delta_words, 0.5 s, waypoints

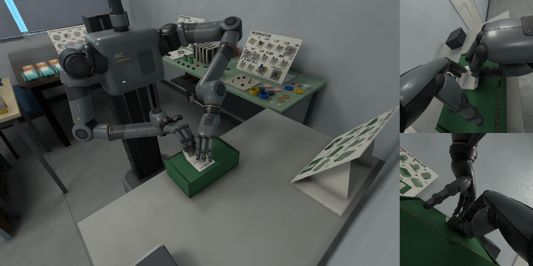R -53 546 604, 49 61 -61, 39 -79 -48, 0, tips 17 39 122, 24 51 124, 6 51 124, -13 48 120. L -2 553 607, 0 100 -2, 24 2 97, 96, tips 17 13 122, 29 -106 124, 6 -107 125, -18 -107 121. Base. Camera 1458, -2 62 78, 100 4 0

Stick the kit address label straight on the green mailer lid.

R down 1 tipaway 0t502513495i499490496m500495498r500498499 L left 3 down 15 near 3 tipaway 1 cw 2t500500500i500500500m500500500r500500500 B500500500
